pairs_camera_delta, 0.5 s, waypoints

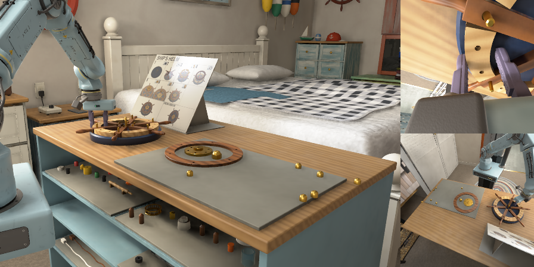R -375 -32 1263, 0 97 26, 100 1 -4, 36. Base. Camera 332, 1 -97 -25

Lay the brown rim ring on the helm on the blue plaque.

position x=+10 y=-26 z=-15 rotation rx=-0.4 ry=+0.5 rz=+0.1 | base forward=+0 left=+0 turn_left=+0.0
